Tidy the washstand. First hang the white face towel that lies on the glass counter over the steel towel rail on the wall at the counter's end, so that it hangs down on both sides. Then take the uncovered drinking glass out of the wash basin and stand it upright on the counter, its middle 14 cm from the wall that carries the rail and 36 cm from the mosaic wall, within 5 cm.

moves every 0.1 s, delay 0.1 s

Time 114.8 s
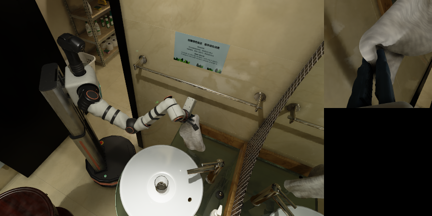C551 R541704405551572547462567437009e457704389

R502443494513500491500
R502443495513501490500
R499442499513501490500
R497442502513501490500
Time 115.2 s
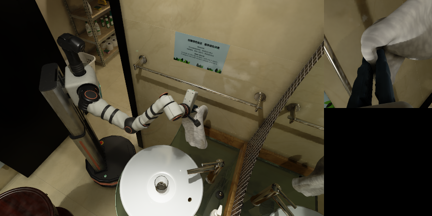C551 R542680403559555559472583451009e459694384

R494442506514500489500
R491442508515499489500
R491442508515499489500
R491442508514500488500
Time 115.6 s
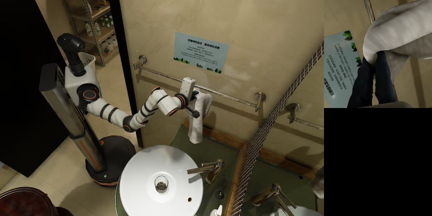C551 R539654405566531568486594470009e459688382

R491442509514500488500
R491441510515499489500
R488442510516498489500
R485444510515497489500
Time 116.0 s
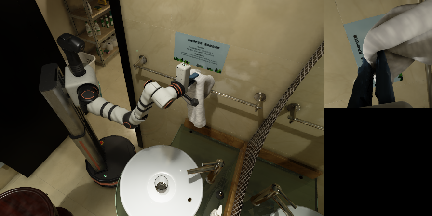C551 R535629409568505573501600492009e460682384

R482445513515495490500
R481446516516494490500
R480445517516494490500
R479444517516494490500
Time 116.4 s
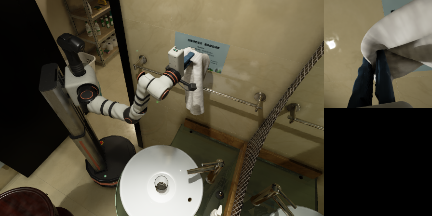C551 R528605415560479577515598515009e462675389

R479446516516495490500
R481449516515495490500
R489456522514494492500
R499466529512495493500
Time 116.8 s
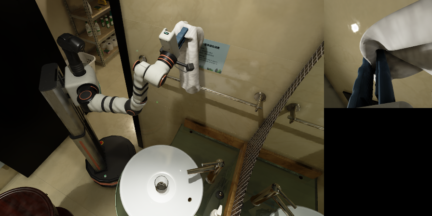C551 R521583423549456575524590537009e463668397

R510482537508496495500
R518495541504497497500
R520500541503497498500
R519503538502497499500
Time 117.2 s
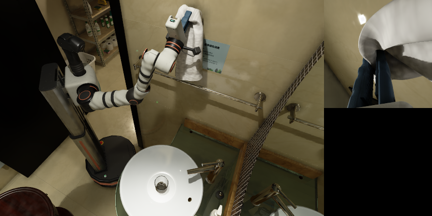C551 R528579439542448574526585545008e464663409

R518513531498498501500
R518526522494498503500
R516537509491499506500
R514543498489501507500
